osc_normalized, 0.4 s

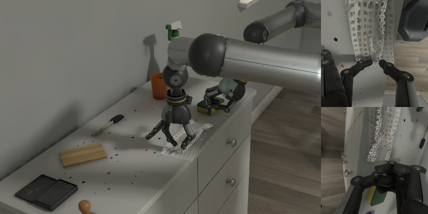R 561 -11 48, 49 21 -85, 81 26 53, 0, tips 0 23 106, 23 11 108, 0 17 147, -23 11 108. L 585 204 33, 0 -1 -100, -100 3 0, 14, tips 0 20 143, 23 -99 132, 0 -12 143, -23 -99 132. Camera -35 1238 776, 49 -75 -45, -85 -52 -5

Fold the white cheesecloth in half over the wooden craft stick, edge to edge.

[0.000, 0.000, 0.000, 0.000, 0.000, 0.000, 1.00, 0.000, -0.003, 0.000, 0.000, 0.000, 0.000, 0.000, 0.000, 0.000, 0.000, 0.000, 0.000, 0.000, -0.001, -0.064, 0.000, 0.000, 0.000, 0.59, 0.000, 0.034, 0.018, 0.000, -0.009, -0.007, 0.000, -0.055, 0.019, 0.000, -0.005, -0.006]
